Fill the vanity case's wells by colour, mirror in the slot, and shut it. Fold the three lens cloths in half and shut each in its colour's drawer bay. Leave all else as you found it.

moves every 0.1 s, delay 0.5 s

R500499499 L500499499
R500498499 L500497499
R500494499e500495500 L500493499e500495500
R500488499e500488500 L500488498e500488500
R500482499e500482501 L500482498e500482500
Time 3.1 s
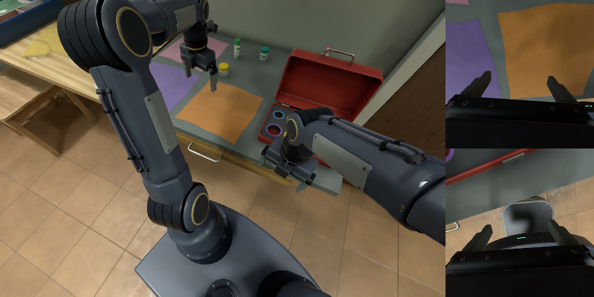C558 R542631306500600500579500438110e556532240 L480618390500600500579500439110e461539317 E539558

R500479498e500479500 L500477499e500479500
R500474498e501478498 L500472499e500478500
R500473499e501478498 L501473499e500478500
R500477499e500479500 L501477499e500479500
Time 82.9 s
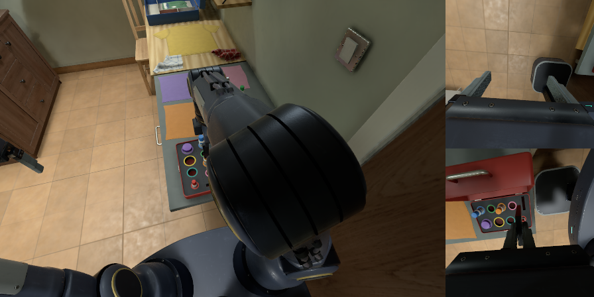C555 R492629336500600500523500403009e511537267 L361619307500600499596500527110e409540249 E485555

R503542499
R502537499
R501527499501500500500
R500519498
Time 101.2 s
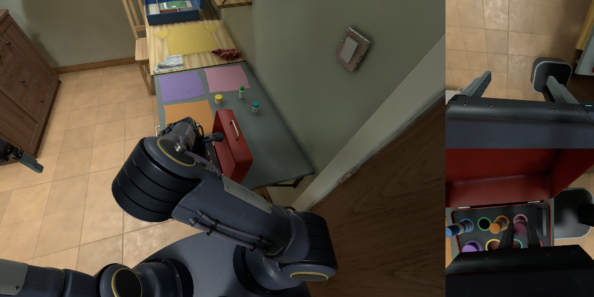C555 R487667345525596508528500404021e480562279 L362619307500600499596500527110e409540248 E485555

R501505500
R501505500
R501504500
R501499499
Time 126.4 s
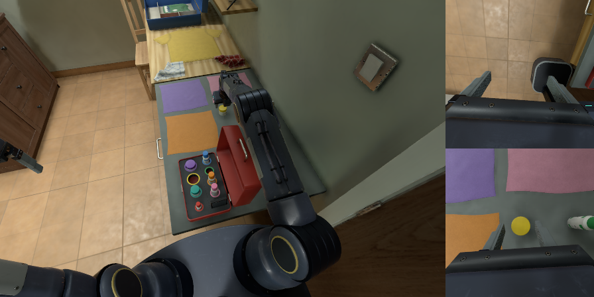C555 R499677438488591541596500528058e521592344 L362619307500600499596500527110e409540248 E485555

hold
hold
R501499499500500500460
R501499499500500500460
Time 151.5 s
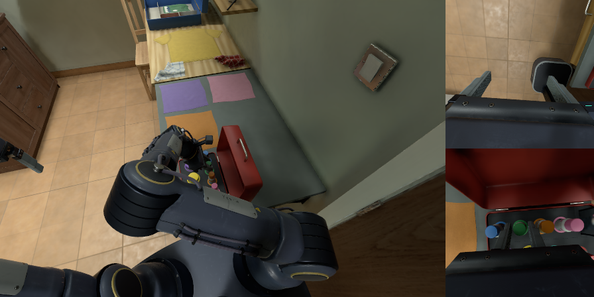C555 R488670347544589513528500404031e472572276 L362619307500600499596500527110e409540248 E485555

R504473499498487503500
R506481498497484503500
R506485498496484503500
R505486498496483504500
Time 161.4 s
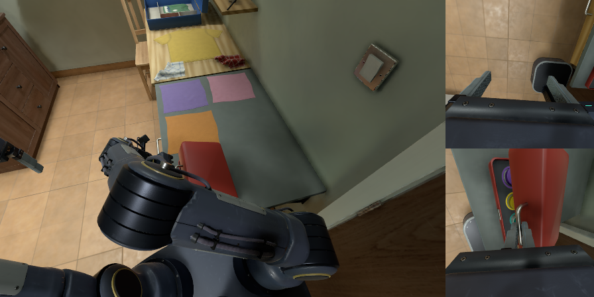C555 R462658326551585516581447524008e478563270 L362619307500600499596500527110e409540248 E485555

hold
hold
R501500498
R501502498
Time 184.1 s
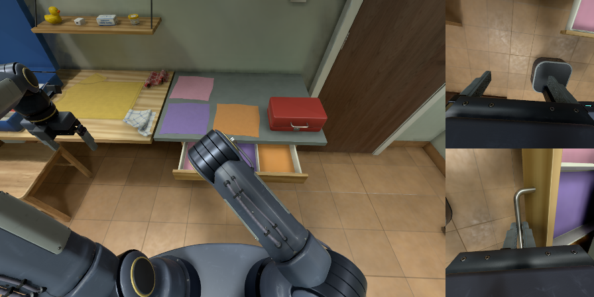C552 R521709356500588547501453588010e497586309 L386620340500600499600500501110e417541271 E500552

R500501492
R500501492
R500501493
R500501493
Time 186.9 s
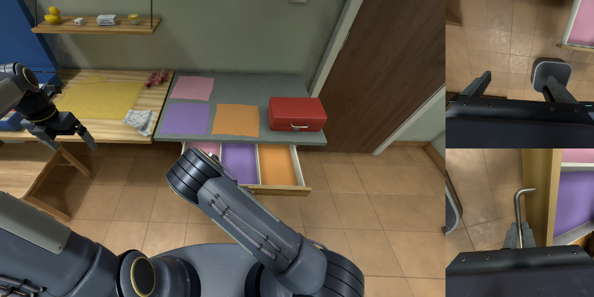C552 R521709339501588547501453588010e487588299 L386620340500600499600500501110e417541271 E500552

R500501492
R500500492
R500500492
R500500492
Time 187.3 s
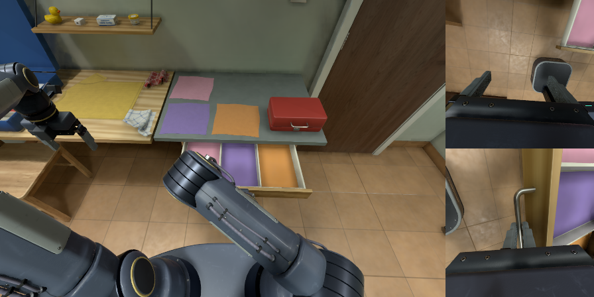C552 R521709337501588547501453588010e486588297 L386620340500600499600500501110e417541271 E500552

R500500492
R500500493
R500500493
R500500492
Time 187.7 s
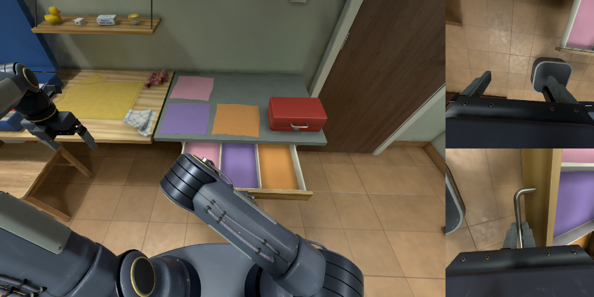C552 R521709334501588547501453588010e485589295 L386620340500600499600500501110e417541271 E500552

R500500492
R500500493
R500500493
R500500493
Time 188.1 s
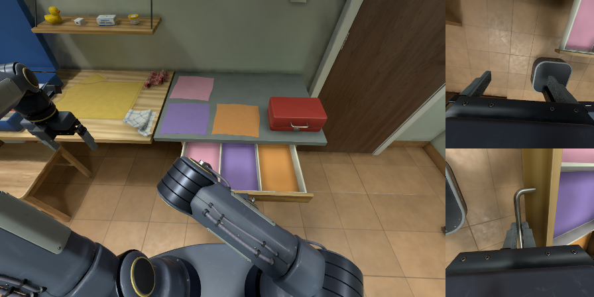C552 R521709332501588547501453588010e484589294 L386620340500600499600500501110e417541271 E500552

R500500493
R500500493
R500500493
R500500493
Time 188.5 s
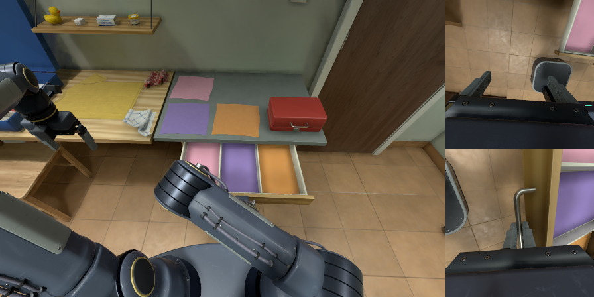C552 R521709329501588547501453588010e482590293 L386620340500600499600500501110e417541271 E500552

R500500493
R500500492
R499500492
hold
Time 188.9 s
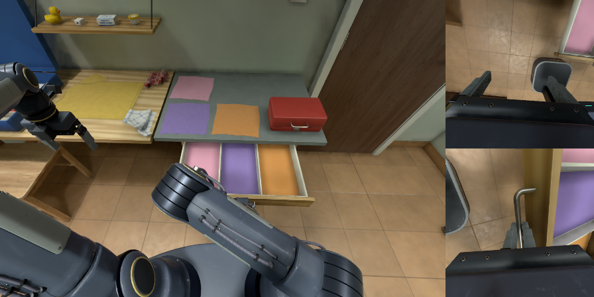C552 R521709327501588547501453588010e481590290 L386620340500600499600500501110e417541271 E500552

hold
hold
R501500499500500500500
hold
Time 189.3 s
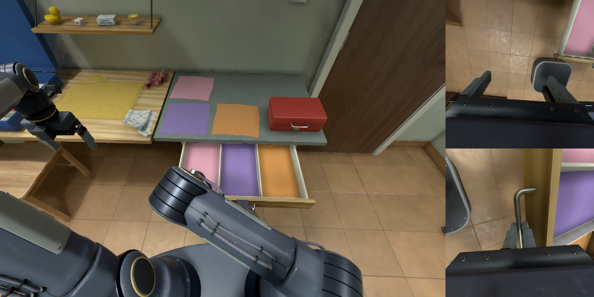C552 R521709324501588547501453588010e480591289 L386620340500600499600500501110e417541271 E500552

hold
hold
R501500499500500500518
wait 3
R500499500
hold
hold
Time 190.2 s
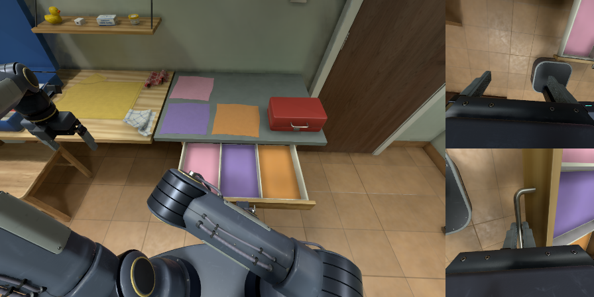C552 R521709323501588547501453588010e480591288 L386620341500600499600500501110e417541271 E500552

hold
R500492495
R499482490499500501500
R500472490498500501500
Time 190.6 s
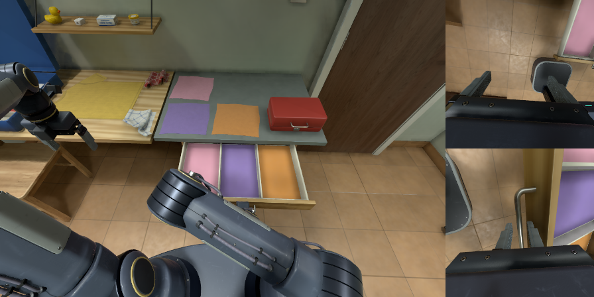C552 R521709323501588547501453588028e480591288 L386620341500600499600500501110e417541271 E500552

R502467494496500501500
R504464503492500501500
R506464511488501500500
R508464518487501500500
R508465519487500500517
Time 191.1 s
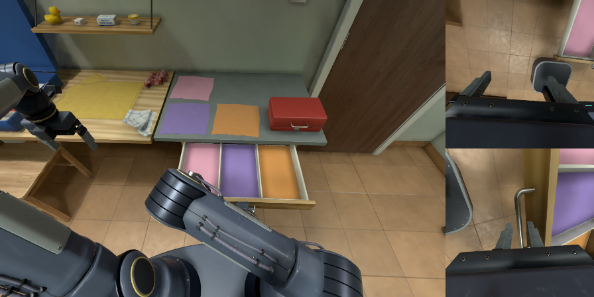C552 R520706321501589546502454589028e481587287 L386620341500600499600500501110e417541271 E500552

R509467522488500501500
R510470525489500500500
R512472529490501500500
R512474532491501500500
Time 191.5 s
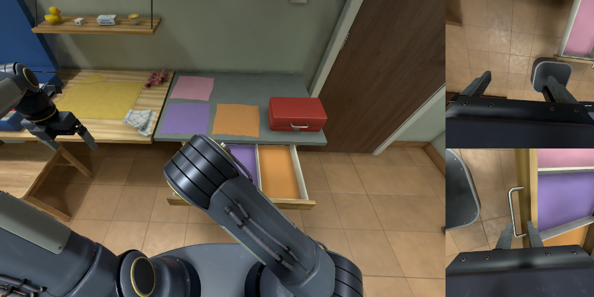C552 R522690323500594534502466594028e505557293 L386620341500600499600500501110e417541271 E500552

R512477534491502501500
R512479532492502501500
R511481530493501501500
R510484527494501500500
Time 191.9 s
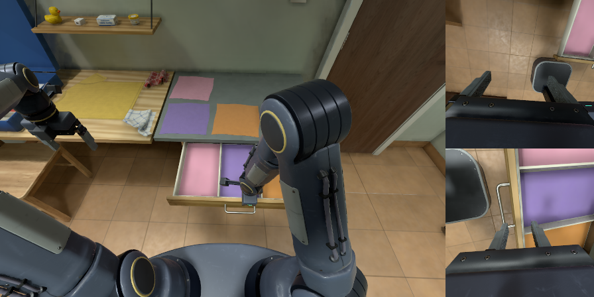C552 R525677333500598518502482598045e539545299 L386620341500600499600500501110e417541271 E500552

R507488521495501500500
R505492515496501500500
R503496507
hold
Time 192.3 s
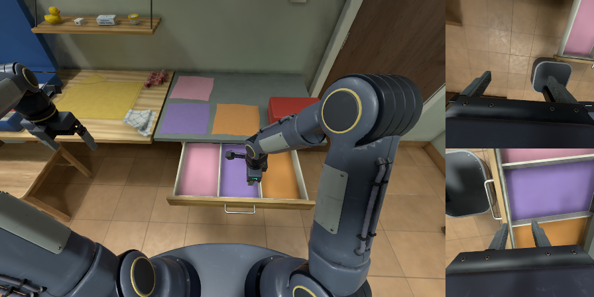C552 R529668347499600506505494600045e555547303 L386620340500600499600500501110e417541271 E500552

hold
B501500500
B508498499
B521493497
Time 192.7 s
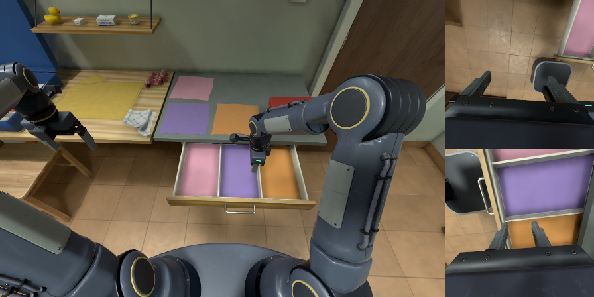C552 R532663354499600500506500600045e557549305 L386620340500600499600500501110e417541271 E500552

B536488495
B548485494
B555484493
B557483493
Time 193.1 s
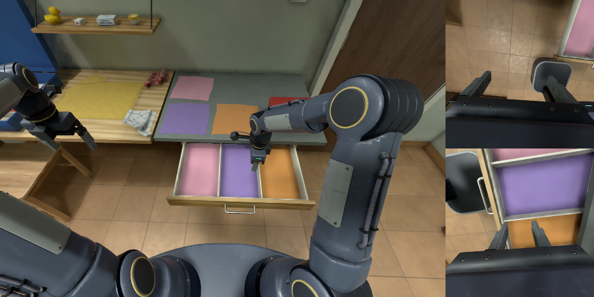C552 R532663355500600499506501600045e557549306 L386620340500600499600500501110e417541271 E500552

B552484493
B543486495
B529491496
B514495498
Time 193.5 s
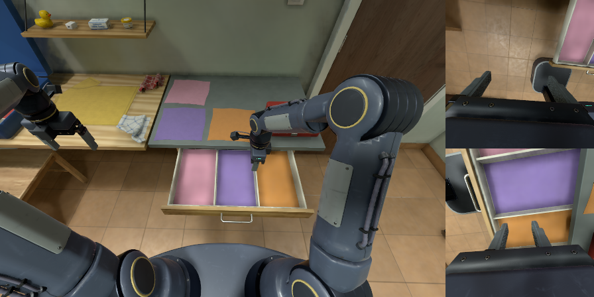C552 R532663356500600500506500600045e557549306 L386620341500600500600500501110e417541272 E500552

hold
hold
hold
hold
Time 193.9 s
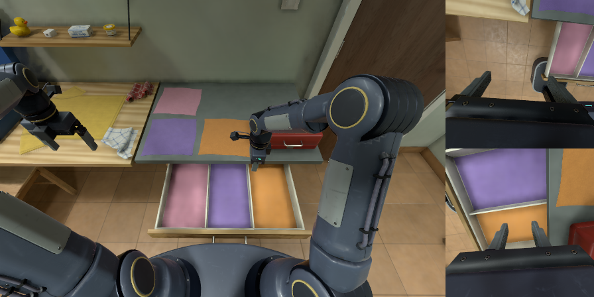C552 R532663354499600499506501600045e557549305 L386620340500600499600500501110e417541271 E500552

hold
hold
hold
R500500502 L508503502500496500460
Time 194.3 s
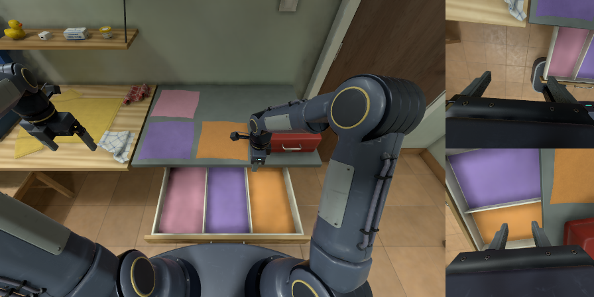C552 R532663355500600500506500600045e557549306 L386620340500600500600500501110e417541271 E500552

R499502506 L516508507500492500460
R498504509 L524513512500488500460
R498505511 L529516515500485500500
R498505511 L532517516500484500460
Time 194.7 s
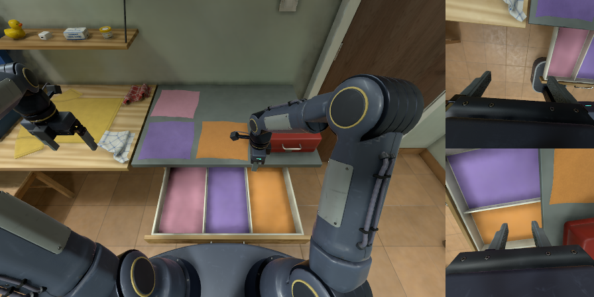C552 R532663355500600499506501600045e557549306 L386620340500600499600500501110e417541271 E500552

R498505512 L533517515500484500460
R497505511 L532517515501484500500
R497504512 L531518515501483500500
R497504512 L532519515500483500500
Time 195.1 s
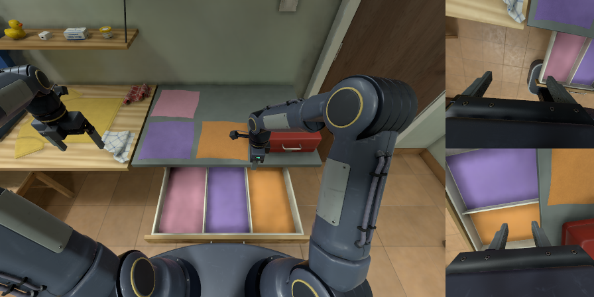C552 R531664358500600499506501600045e556551308 L391623343500600499599500511099e417541273 E500552

R498504512500499500500 L532519514500484500500
R498505511 L532518515501484500500
R498505512 L531518515501483500500
R497505512501500500500 L531518515500483500500
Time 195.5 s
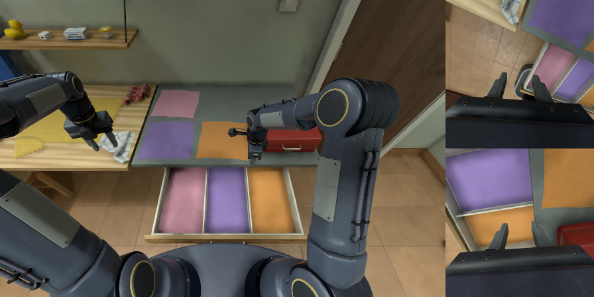C552 R530666362500600499506501600045e555554311 L404631350500600499594500533045e419542279 E500552

R497504512 L532518514500483500500
R497504512 L532517514500484500500
R498504512 L533518514501484499500
R498505511 L532518514501484499500
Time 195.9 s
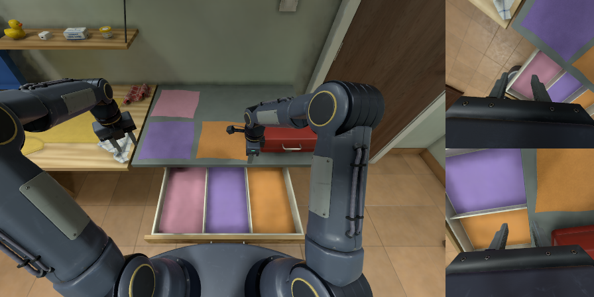C552 R529668368500600499505501600045e553558315 L417639357500600499584501555045e422544287 E500552

R497505511 L532518515501483500500
R497505511 L531517515500483500500
R498504512 L531518516500484500500
R498505512500499500500 L530519516500484500500
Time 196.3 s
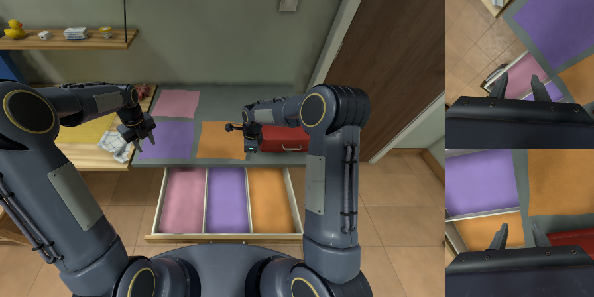C552 R527670373500600500505500600045e552562318 L430647363500600499568501573045e428547296 E500552

R497506511 L531519517501484500500
R498508509 L532519517501483500500
R499508508 L531518516501484500500
R499509507 L531519516500484500500
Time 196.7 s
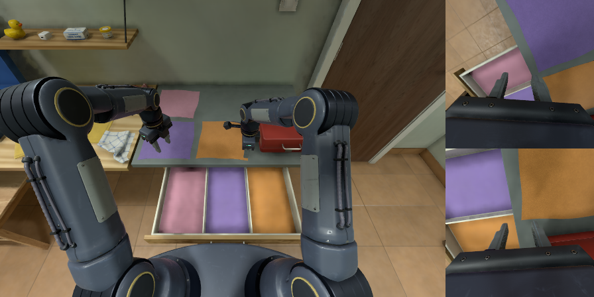C552 R526673378500600500505500600045e550566321 L443654370500600499549500587045e436552305 E500552

R498510506 L530521516500484500500
R499511504 L527524515501488500500
R500511503 L523527513501494500500
R501511502 L520529512
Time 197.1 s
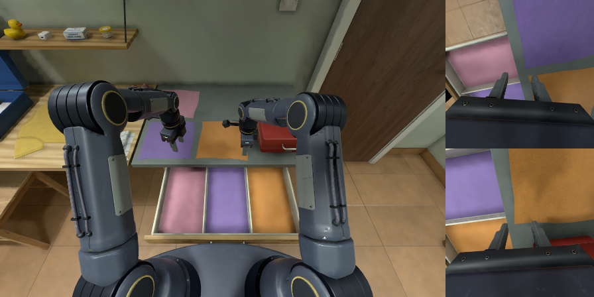C552 R525676383500600499504501600045e549572325 L457663378500600500524500597045e448560315 E500552

R501510502 L516528510
R500508501 L512523507
R500505501 L509516504
L505508501
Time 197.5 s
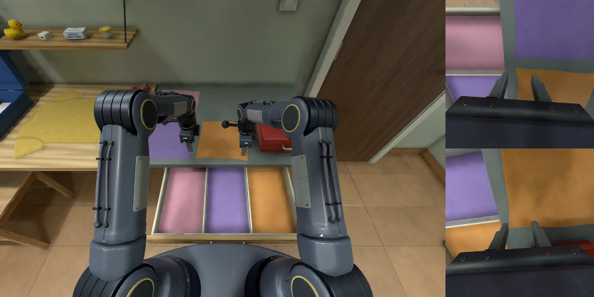C552 R524680385500600499504501600045e548575327 L467671384500600500506500600045e455567321 E500552

hold
hold
hold
hold
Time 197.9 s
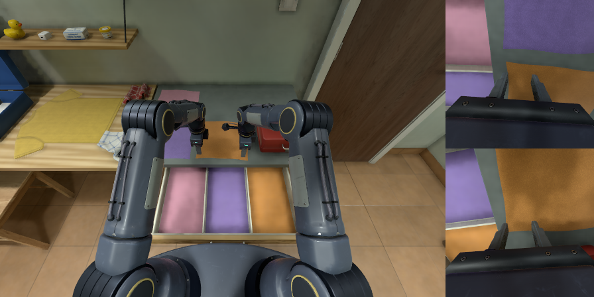C552 R524684386500600499504501600045e547578328 L474683389500600500505500600045e460578326 E500552

hold
hold
R499499499 L500498499
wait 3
R500502499 L499502499500499500500
R500505499 L499505499
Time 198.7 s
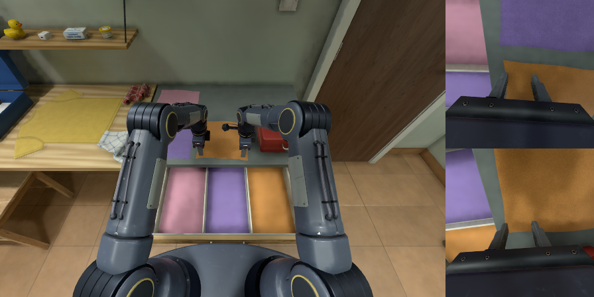C552 R525685387500600500504500600045e547579329 L475685390500600500505500600045e461579327 E500552

R501508499 L500508500
R501510500501500500500 L500509501
R501508500 L500508501
R500505499 L500505501
L500502499
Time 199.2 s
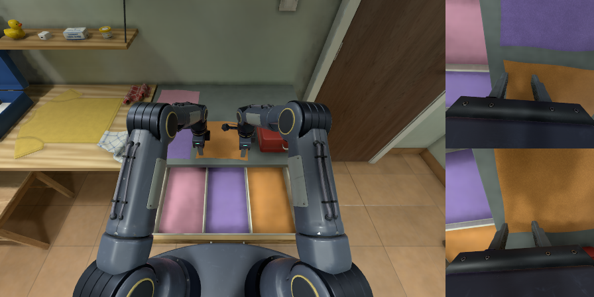C552 R524685387500600500504500600045e547579329 L475685390500600500504500600045e461580327 E500552

hold
R500500499
hold
hold
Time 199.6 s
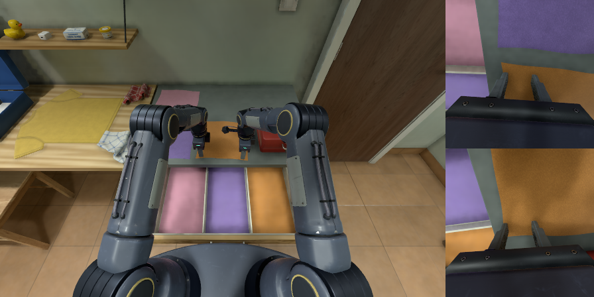C552 R524689387500600500504500600045e547581330 L475689390500600500504500600045e461582328 E500552

hold
L500500499
R500501499 L500501499
R500502499 L500503499
L500503499
L500504499
R500503499
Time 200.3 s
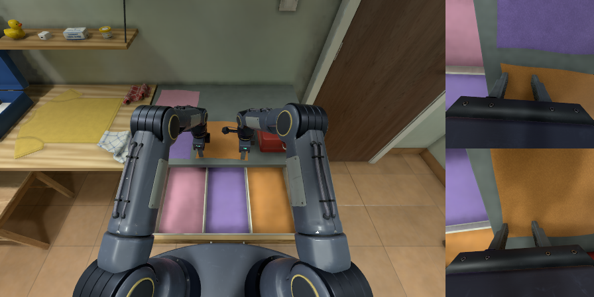C552 R524690387500600500504500600045e547582330 L475690390500600500504500600045e462583329 E500552

L500503499
hold
R500502499
L500502499
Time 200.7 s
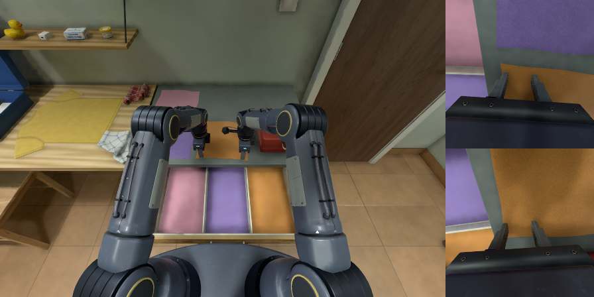C552 R524690387500600500504500600045e547582331 L475690390500600500504500600045e462583329 E500552

R500502499500500500495 L500502499500500500495
hold
R500502499500500500495
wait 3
R500502499500500500494 L500502499500499500494
hold
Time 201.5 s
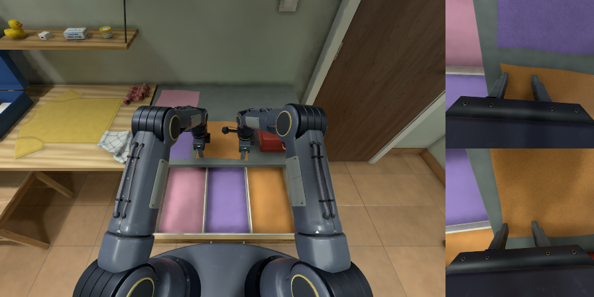C552 R524690387500600500504500600043e547582331 L475690391500600500504500600042e462584329 E500552

hold
hold
hold
hold
R500502498500500500494 L500503499500500500495
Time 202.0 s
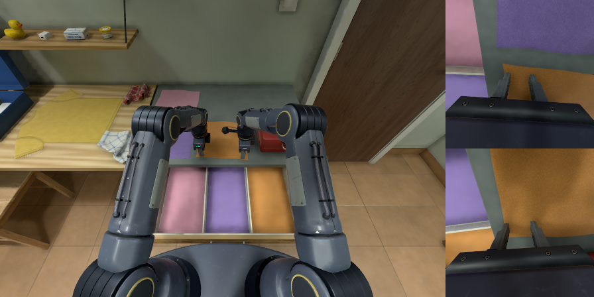C552 R524690387500600500504500600041e547582331 L475690391500600500504500600036e462584329 E500552

hold
L500502499
hold
hold
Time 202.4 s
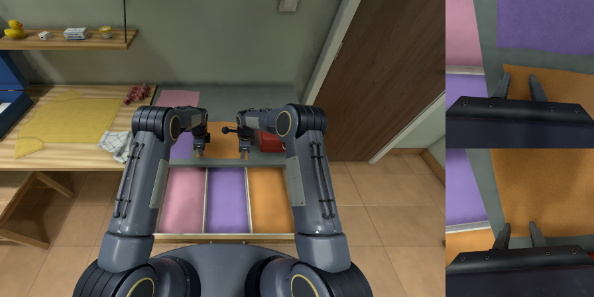C552 R524690388500600500504500600036e547582331 L475690391500600500503500600036e462584329 E500552

R500503499
R500503499500500500504
hold
R501502498500500500495 L500503499500500499494
hold
